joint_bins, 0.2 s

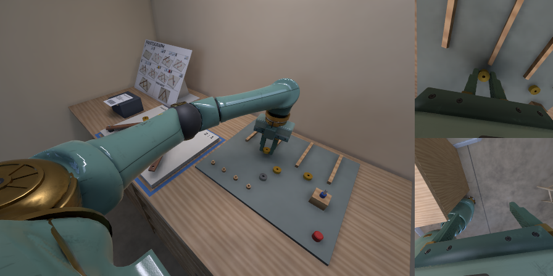R joints 169 83 -133 107 164 -147 83, 382 -469 1098, 0 0 -100, 0 -100 0, 110. L joints 85 24 -66 62 111 -121 84, 630 210 891, 0 0 -100, 17 -99 0, 25. Torso joints 263. Base. Camera 161 59 1308, 56 53 -63, 69 -73 0

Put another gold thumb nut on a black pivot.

127 127 128 128 127 129 127 255 141 137 127 134 149 111 136 35 128 128 128 128
